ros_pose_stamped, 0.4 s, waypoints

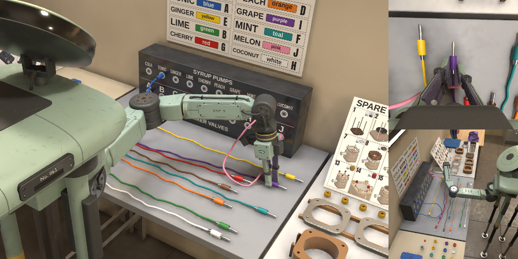R 727 -324 23, 0 -22 -98, -100 -2 0, 15. Base. Camera -423 -712 923, 73 43 -52, 53 -85 4
pose: {position: {x: 0.7267, y: -0.3239, z: 0.0226}, orientation: {x: 0.711, y: -0.695, z: 0.076, w: 0.077}}
gripper: {position: 0.0146}
base: {forward: 0.0000, left: 0.0000, turn_left: 0.000}

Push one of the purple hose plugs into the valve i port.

pose: {position: {x: 0.6768, y: -0.3714, z: 0.0681}, orientation: {x: 0.728, y: -0.677, z: 0.080, w: 0.074}}
gripper: {position: 0.0000}
base: {forward: 0.0002, left: 0.0000, turn_left: 0.000}
